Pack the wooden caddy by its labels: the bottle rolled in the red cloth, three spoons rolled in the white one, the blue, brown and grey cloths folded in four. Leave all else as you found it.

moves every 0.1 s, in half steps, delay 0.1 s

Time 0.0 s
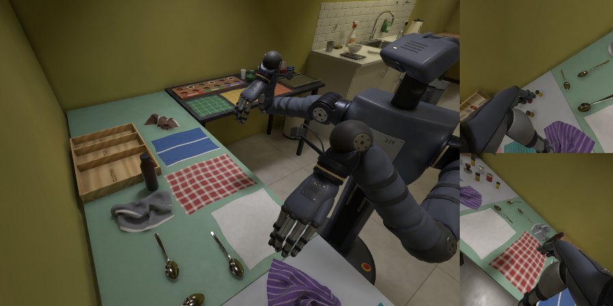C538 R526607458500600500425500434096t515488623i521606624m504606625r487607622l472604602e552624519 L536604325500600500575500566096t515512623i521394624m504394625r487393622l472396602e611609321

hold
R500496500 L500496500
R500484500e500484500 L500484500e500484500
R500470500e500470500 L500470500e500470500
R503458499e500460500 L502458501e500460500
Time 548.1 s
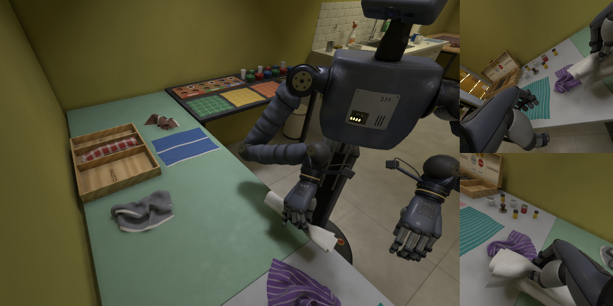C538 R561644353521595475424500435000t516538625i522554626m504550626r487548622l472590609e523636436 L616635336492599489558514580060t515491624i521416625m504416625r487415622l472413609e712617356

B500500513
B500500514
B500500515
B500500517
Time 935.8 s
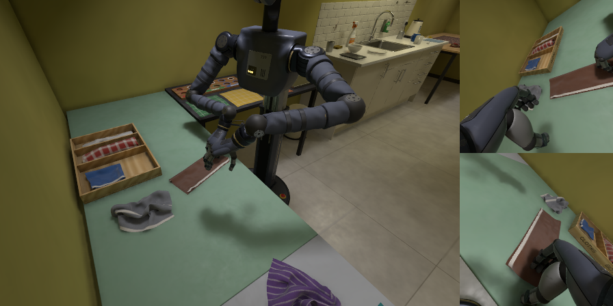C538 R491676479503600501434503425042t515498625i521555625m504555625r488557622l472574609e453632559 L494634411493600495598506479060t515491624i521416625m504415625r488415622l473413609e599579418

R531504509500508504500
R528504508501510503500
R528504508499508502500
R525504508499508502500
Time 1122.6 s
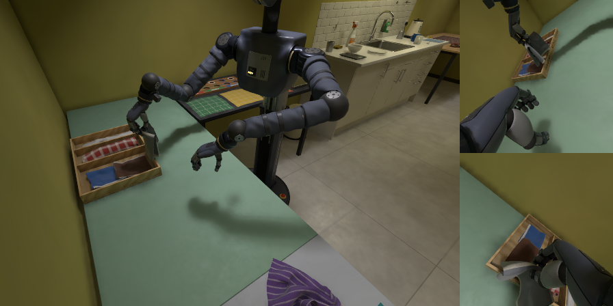C538 R404633462513599508417515446000t515541624i521556626m504555626r488550622l472552609e442618540 L481643420493600496596506474056t515488625i521418625m504417626r487417622l473415609e584576417

R471516487506500492500
R480510490505500496500
R491506495
hold
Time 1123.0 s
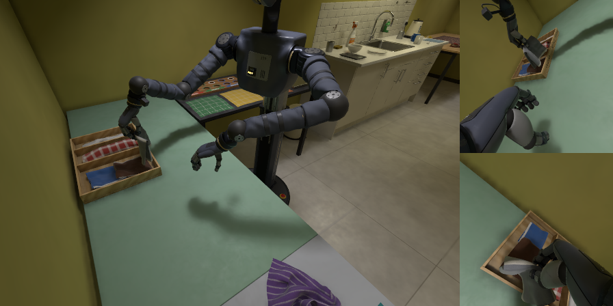C538 R400636460518598511418521447000t515541624i521556626m504555626r488550622l472552609e441614536 L481643420493600496596506474056t515488625i521418625m504417626r487417622l473415609e584576417

R499500502
hold
hold
hold
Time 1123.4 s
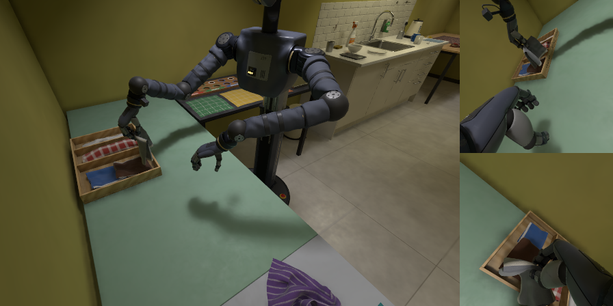C538 R400636460517598511418521447000t515541624i521556626m504555626r488550622l472552609e441614536 L481643420493600496596506474056t515488625i521418625m504417626r487417622l473415609e584576417

hold
hold
hold
hold
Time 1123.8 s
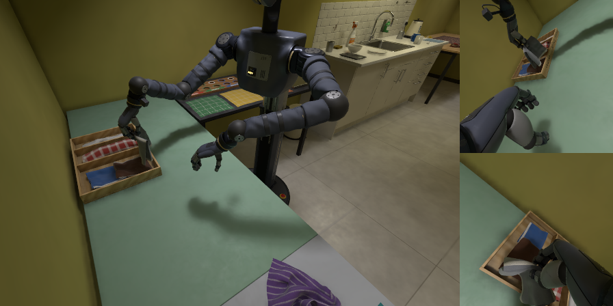C538 R400636460517598511418520447000t515541624i521556626m504555626r488550622l472552609e441614536 L481643420493600496596506474056t515488625i521418625m504417626r487417622l473415609e584576417

hold
hold
hold
hold
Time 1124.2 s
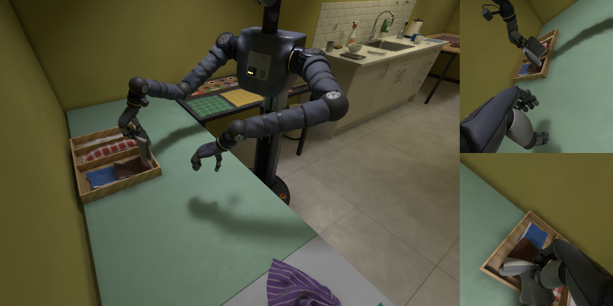C538 R400636460517598511418520447000t515541624i521556626m504555626r488550622l472552609e441614536 L481643420493600496596506474056t515488625i521418625m504417626r487417622l473415609e584576417

hold
Rr501505500l500504500
Rl499505501
Rl499506501
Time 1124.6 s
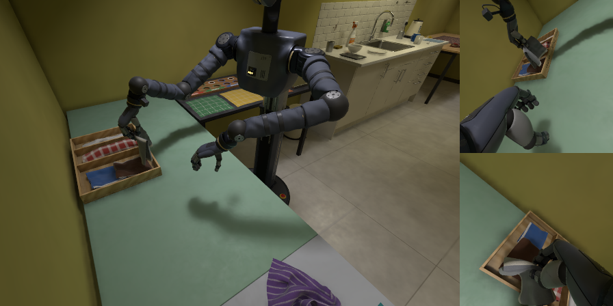C538 R400636460517598511418520447000t515541624i521556626m504555626r489554622l471556610e441614536 L481643420493600496596506474056t515488625i521418625m504417626r487417622l473415609e584576417

Ri499487495r500504500l499506501
Rr500504500l500506500
Rr500504500l500506500
Rr500504499l500506500
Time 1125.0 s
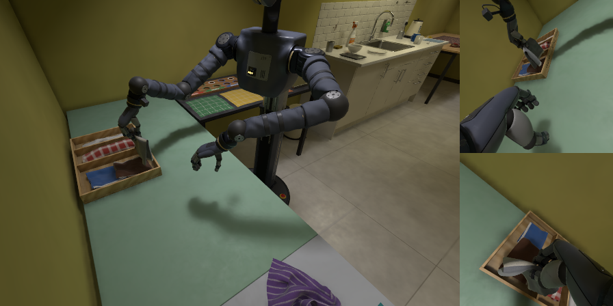C538 R400636460517598511418520447000t515541624i522556626m504555626r489559622l471563610e441614536 L481643420493600496596506474056t515488625i521418625m504417626r487417622l473415609e584576417

Rr499504499l500507500
Rr499504499l500507500
Rr499505500l501508500
Rr500506500l501508500
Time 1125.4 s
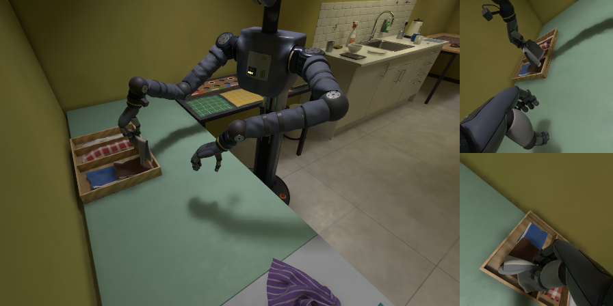C538 R400636460517598511418520447000t515541624i522556626m504555626r488564621l471571610e441614536 L481643420493600496596506474056t515488625i521418625m504417626r487417622l473415609e584576417

Rr500507501l501507499
Rr500506501l501506499
hold
Rr500502500
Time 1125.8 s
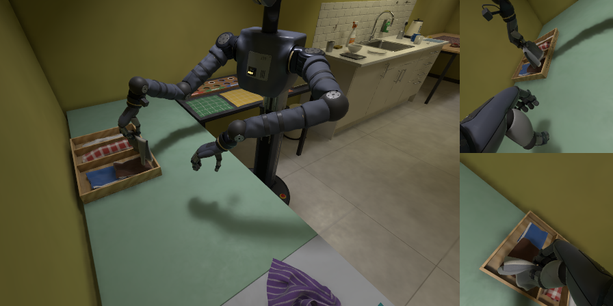C538 R400636460517598511418520447000t515541624i522556626m504555626r488571622l472579610e441614536 L481643420493600496596506474056t515488625i521418625m504417626r487417622l473415609e584576417

R501500498498496499500
R499500497499494497500
R498502499499490497500
R501500498498488499500
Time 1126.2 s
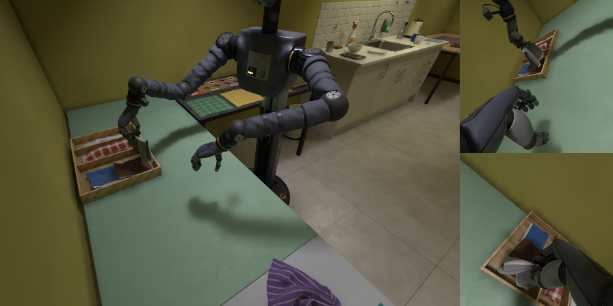C538 R400636460518598511421521443000t515541624i522556626m504555626r488572622l472580609e441614536 L481643420493600496596506474056t515488625i521418625m504417626r487417622l473415609e584576417

R500502500498488499500
R498500499496488498500
R498500499498490499500
R501500498498492499500
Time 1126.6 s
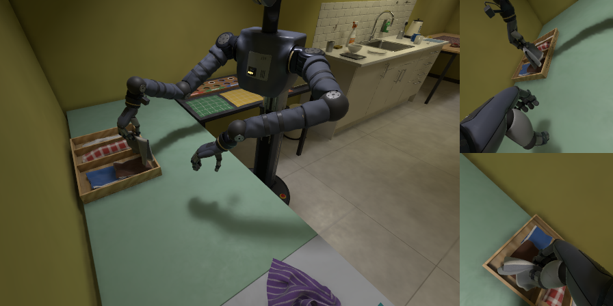C538 R399636459518598511427521435000t516541624i522556626m504555626r488572622l472580609e440614537 L481643420493600496596506474056t515488625i521418625m504417626r487417622l473415609e584576417

R501500498498494499500
hold
hold
hold
hold
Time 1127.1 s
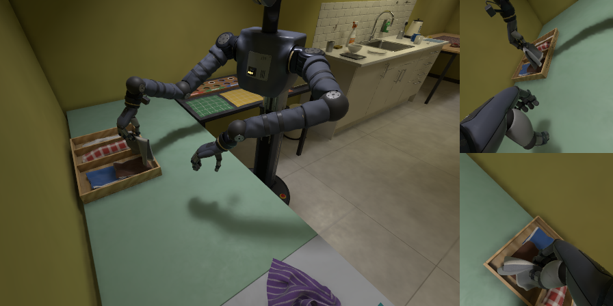C538 R399636459518598511428521434000t516541624i522556626m504555626r488572622l472580609e440614537 L481643420493600496596506474056t515488625i521418625m504417626r487417622l473415609e584576417

hold
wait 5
R501502498500502500500
R499502497502506501500
R497504496504510502500
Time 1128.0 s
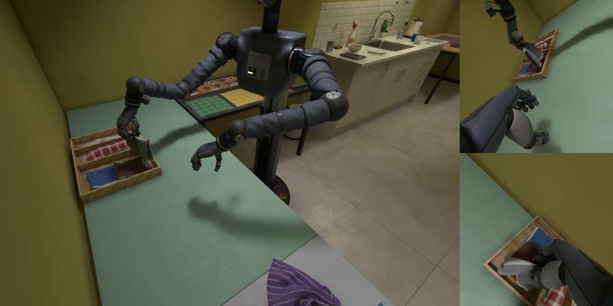C538 R399636459518598511427521435000t516541624i522556626m504555626r488572622l472580609e441614537 L481643420493600496596506474056t515488625i521418625m504417626r487417622l473415609e584576417

R496506498504514502500
R498510499504516502500
R498512499504516502500
R500516500502512501500
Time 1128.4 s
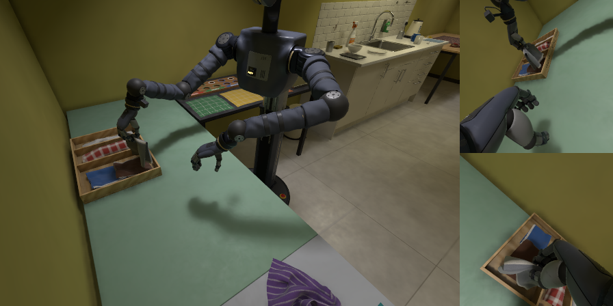C538 R399639459518598512419521445000t515541624i522556626m504555626r488572622l472580609e442614535 L481643420493600496596506474056t515488625i521418625m504417626r487417622l473415609e584576417

R502518501502508501500
R504516502502506501500
R507512504502506501500
R510508507
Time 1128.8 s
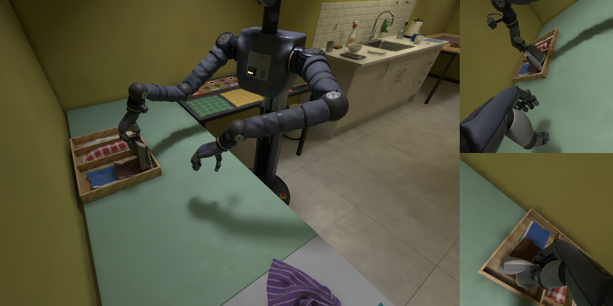C538 R399642459518598512417521449000t515541624i522556626m504555626r488572622l472580609e443615535 L481643420493600496596506474056t515488625i521418625m504417626r487417622l473415609e584576417

R511504508500502500500
R515502510501502498500
R517502511
R515502510501502498500
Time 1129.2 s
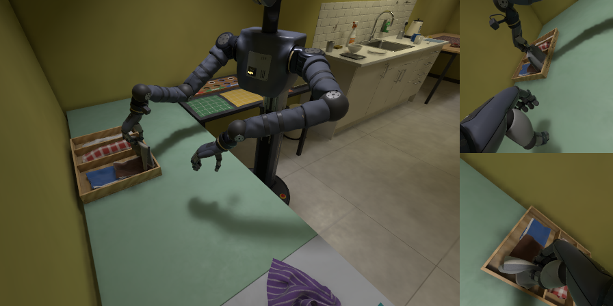C538 R402643461519598512416522451000t515541624i522556626m504555626r488572622l472580609e444618537 L481643420493600496596506474056t515488625i521418625m504417626r487417622l473415609e584576417

R515502510502502496500
R513502509
R512500506
R509500505503500499500
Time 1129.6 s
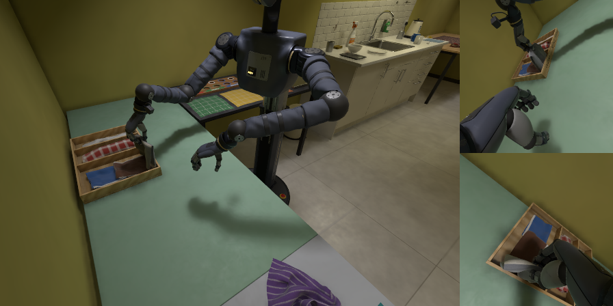C538 R405643463520597512416524452000t515541624i522555626m504555626r488572622l472580609e445620539 L481643420493600496596506474056t515488625i521418625m504417626r487417622l473415609e584576417

R504500505
R504500502
hold
hold
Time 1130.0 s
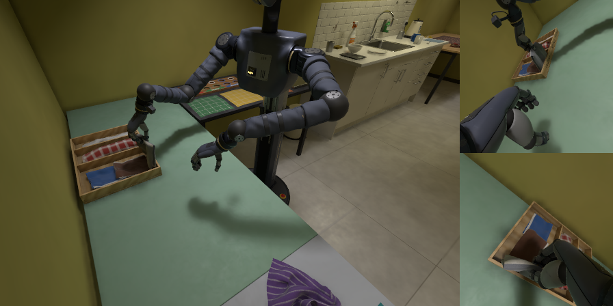C538 R407643463520597514416524452000t515541624i522555626m504555626r488572622l472580609e445620539 L481643420493600496596506474056t515488625i521418625m504417626r487417622l473415609e584576417

hold
hold
hold
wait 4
R500504500
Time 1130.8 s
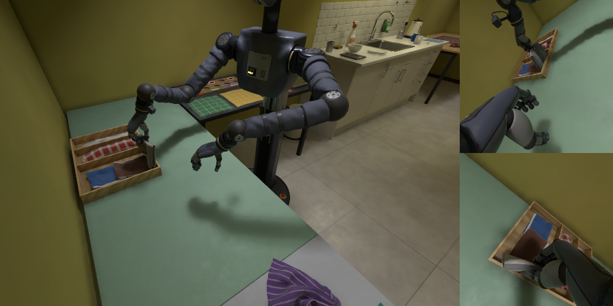C538 R407643463520597514416524452000t515541624i522555626m504555626r488572622l472580609e445620539 L481643420493600496596506474056t515488625i521418625m504417626r487417622l473415609e584576417

R498510499501500498500
R496516498502500496500
R495516497501500494500
R491512495504500493500
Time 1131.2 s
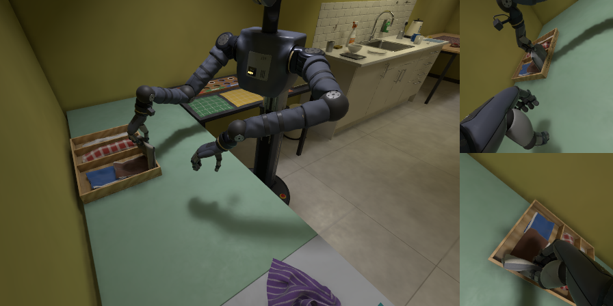C538 R406646463523596514417527452000t515541624i522555626m504555626r488572622l472580609e445620538 L481643420493600496596506474056t515488625i521418625m504417626r487417622l473415609e584576417

R488508494505500494500
R483504489504500493500
R481504488505500491500
R481502488504500493500
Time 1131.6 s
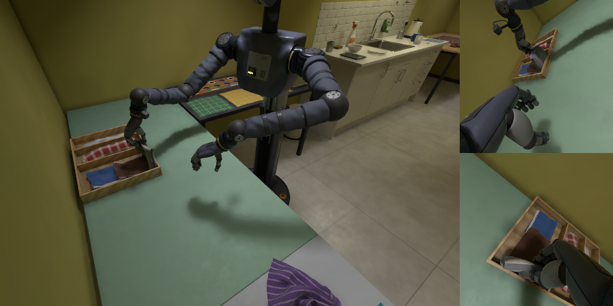C538 R403648461529594518419534453000t515541624i522555626m504555626r488572622l472580609e444615533 L481643420493600496596506474056t515488625i521418625m504417626r487417622l473415609e584576417

R481504488503498495500
R482504491503498495500
R482504491503500495500
R483504489502500496500
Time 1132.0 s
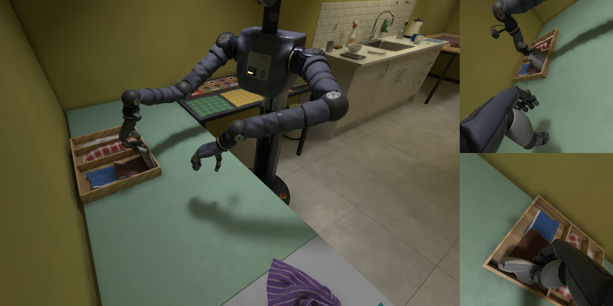C538 R398649458534592521421540454000t515541624i522555626m504555626r488572622l472580609e442609528 L481643420493600496596506474056t515488625i521418625m504417626r487417622l473415609e584576417

R483504489502498496500
R483506489502498496500
R484506492
R486506493501500498500
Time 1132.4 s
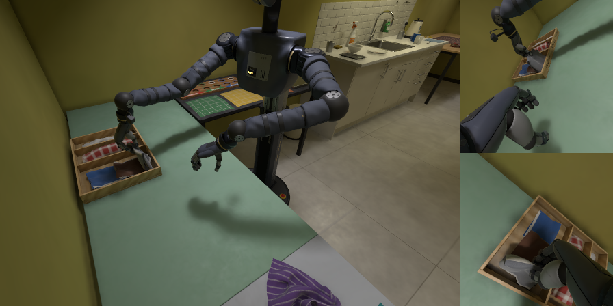C538 R395650456535591522422542453000t515541624i522555626m504555626r488572622l472580609e442603524 L481643420493600496596506474056t515488625i521418625m504417626r487417622l473415609e584576417

R487508491
R485510490
R485510490
R489508492
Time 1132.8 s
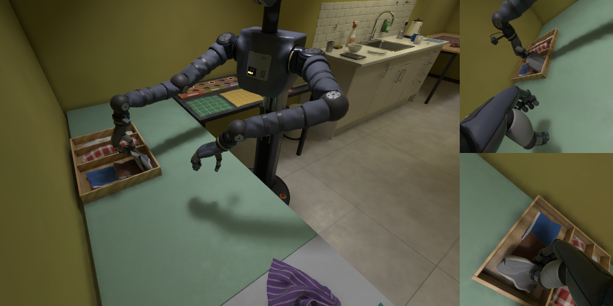C538 R392652454536590523423543453000t515541624i522555626m504555626r488572622l472580609e442597519 L481643420493600496596506474056t515488625i521418625m504417626r487417622l473415609e584576417

R492508494
R493508496
R495504497
R496502498
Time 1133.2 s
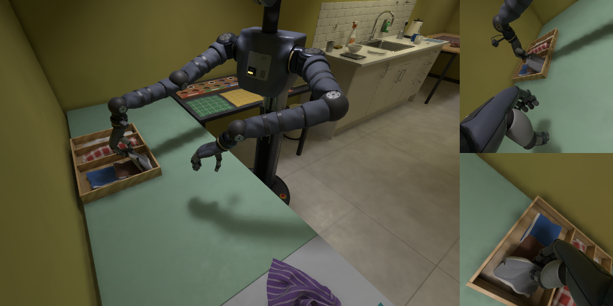C538 R390654453536590523423543453000t515541624i522555626m504555626r488572622l472580609e442592516 L481643420493600496596506474056t515488625i521418625m504417626r487417622l473415609e584576417

R498500499
R500500500499500502500
hold
hold
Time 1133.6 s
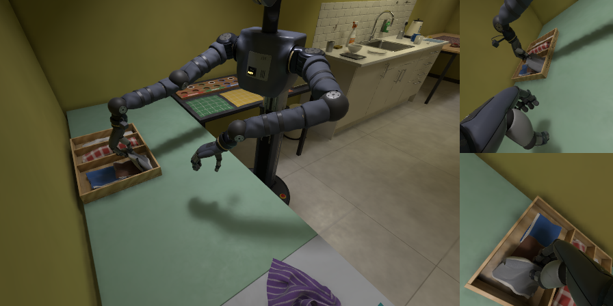C538 R390654453535591523422542453000t515541624i522555626m504555626r488572622l472580609e442593516 L481643420493600496596506474056t515488625i521418625m504417626r487417622l473415609e584576417

hold
hold
hold
hold
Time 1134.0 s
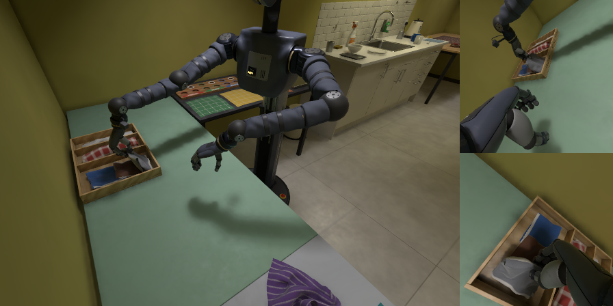C538 R390654453535591522422542453000t515541624i522555626m504555626r488572622l472580609e442593516 L481643420493600496596506474056t515488625i521418625m504417626r487417622l473415609e584576417

hold
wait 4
R498502499499500502500
R495504497498500504500
R491508495497500505500
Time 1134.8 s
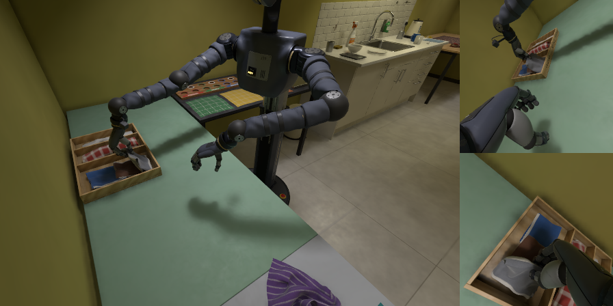C538 R390654453535591522422541453000t515541624i522555626m504555626r488572622l472580609e442593516 L481643420493600496596506474056t515488625i521418625m504417626r487417622l473415609e584576417

R490510493496500507500
R490512493494498508500
R489514494494498508500
R488514496495500509500
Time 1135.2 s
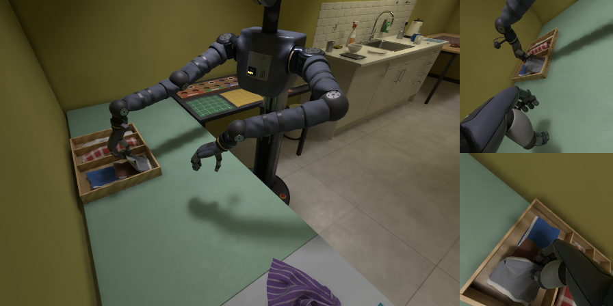C538 R388657451530594519420535451000t515541624i522556626m504555626r488572622l472580609e442595517 L481643420493600496596506474056t515488625i521418625m504417626r487417622l473415609e584576417

R489512494495500509500
R492514494494498508500
R494516495493498510500
R493516496493498510500
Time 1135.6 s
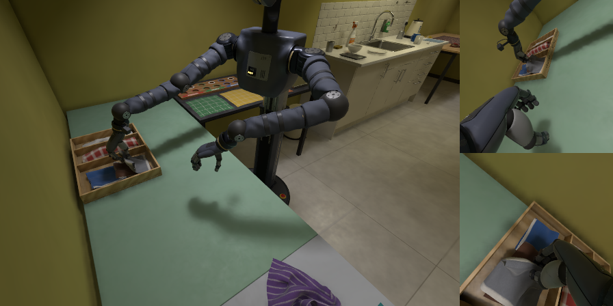C538 R385661450522596515418527449000t515541624i522556626m504555626r488572622l472580609e443599519 L481643420493600496596506474056t515488625i521418625m504417626r487417622l473415609e584576417

R491514495493498510500
R491514495493500510500
R496518495494500508500
R496514495494500508500
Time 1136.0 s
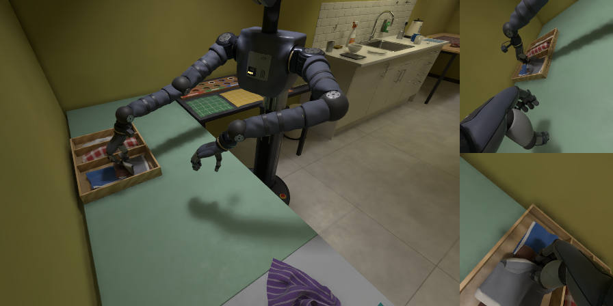C538 R383664449516598510417519447000t515541624i522556626m504555626r488572622l472580609e444603521 L481643420493600496596506474056t515488625i521418625m504417626r487417622l473415609e584576417

R496512498495500509500
R496510498496500507500
R498508499
R498504499499500502500
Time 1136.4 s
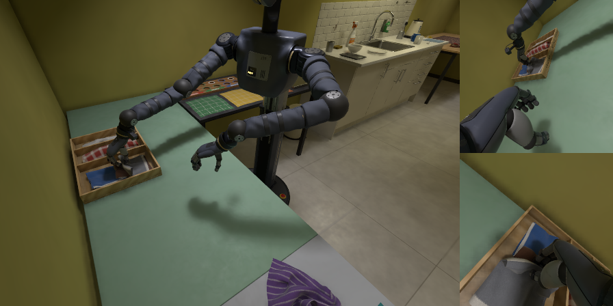C538 R382667448511599507417513446000t515541624i522556626m504555626r488572622l472580609e444606522 L481643420493600496596506474056t515488625i521418625m504417626r487417622l473415609e584576417

hold
hold
R500500500
R498500499
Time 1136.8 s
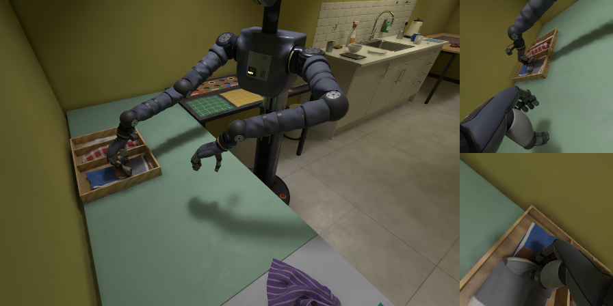C538 R382667448510599507416512446000t515541624i522556626m504555626r488572622l472580609e444606522 L481643420493600496596506474056t515488625i521418625m504417626r487417622l473415609e584576417

R495500497
R493500496497500501500
R494500495
R493500496499500502500
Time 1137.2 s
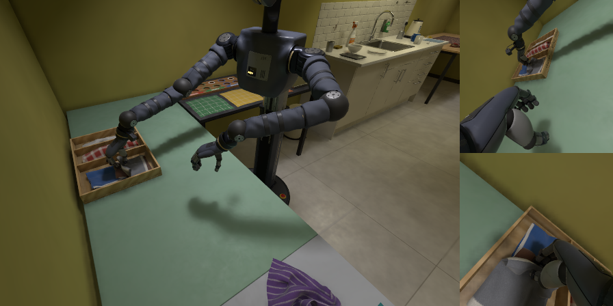C538 R380667447510599506416512446000t515541624i522556626m504555626r488572622l472580609e444603521 L481643420493600496596506474056t515488625i521418625m504417626r487417622l473415609e584576417

R495500497
R496502500
R498500499499500502500
hold
